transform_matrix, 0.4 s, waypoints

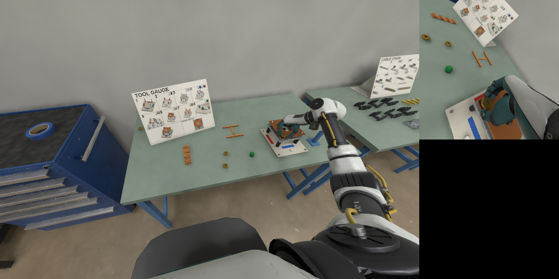R 489 -515 965, -1 0 -100, 82 57 -1, 28, tips 15 25 125, 24 69 125, 6 68 126, -10 40 65, -21 39 59. Base. Head -12 48. Camera 73 -23 1502, 65 -14 -75, -21 -98 0
matrix: -0.566 0.824 -0.005 0.489 0.824 0.566 -0.004 -0.515 0.000 -0.006 -1.000 0.965; gripper: 0.028; thumb: 0.015 0.025 0.125; index: 0.024 0.069 0.125; middle: 0.006 0.068 0.126; ring: -0.010 0.040 0.065; little: -0.021 0.039 0.059
base: 0.000 0.000 0.000
head: -0.210 0.838

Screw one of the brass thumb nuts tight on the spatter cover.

matrix: -0.862 0.507 -0.004 0.491 0.507 0.862 0.002 -0.514 0.004 0.000 -1.000 0.966; index: 0.023 0.069 0.125; little: -0.021 0.040 0.059
